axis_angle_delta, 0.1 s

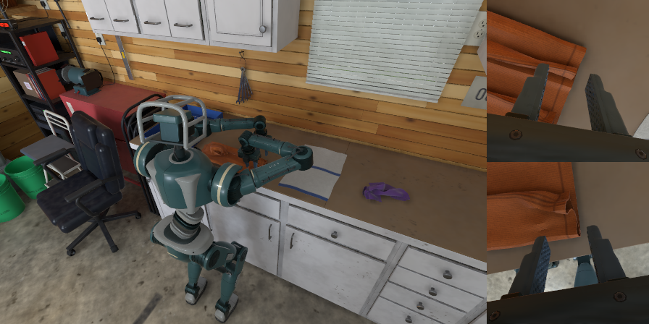R 363 -151 76, 20 0 -98, -2 -100 0, 39. L 495 -155 77, 10 -2 -99, 2 -100 2, 39. Base. Camera -599 -661 984, 67 39 -63, 47 -88 -5

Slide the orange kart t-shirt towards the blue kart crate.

right position: 0.3 0.3 -2.0; rotation: 0.23 0.53 -0.82 1.2; gripper: 3.6
left position: 0.3 0.1 -1.9; rotation: 0.00 0.00 -1.00 1.0; gripper: 3.6
base: 0.0 0.0 0.0
